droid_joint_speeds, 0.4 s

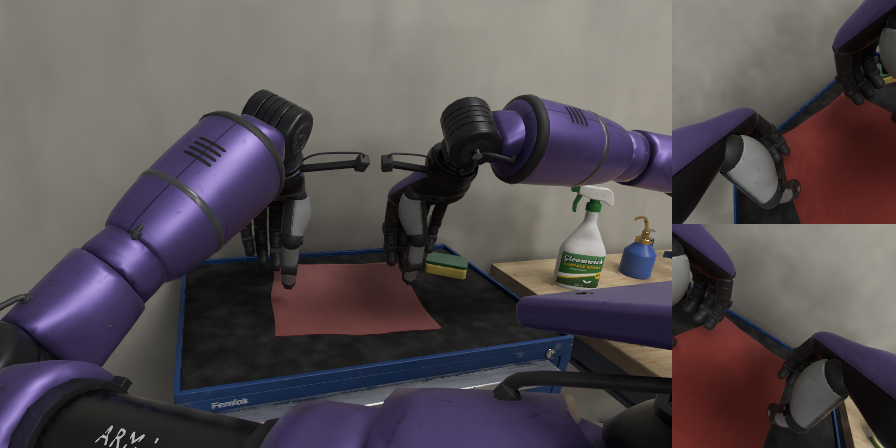R joints 98 1 -84 85 -124 95 -92, 790 139 58, 0 2 -100, 99 -12 0, 59, tips 27 39 217, 37 124 219, 7 125 219, -22 126 213, -48 129 191. L joints 70 49 -45 107 57 -88 37, 820 381 57, 0 -2 -100, -99 12 0, 60, tips 26 -39 217, 36 -125 219, 7 -125 220, -22 -126 213, -48 -130 191. Torso joints 395. Camera 12 541 431, 90 -29 -32, -29 -96 5

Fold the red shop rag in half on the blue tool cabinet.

[-0.07, 0.02, -0.07, 0.03, -0.06, -0.06, 0.05, 0.65, 0.000, 0.000, 0.000, 0.000, 0.000, 0.000, 0.000, 0.000, 0.000, 0.000, 0.000, 0.000, 0.000, 0.000, 0.000, -0.11, 0.01, -0.02, 0.03, -0.07, 0.09, 0.02, 0.64, 0.000, 0.000, 0.000, 0.000, 0.000, 0.000, 0.000, 0.000, 0.000, 0.000, 0.000, 0.000, 0.000, 0.000, 0.000, 0.000]
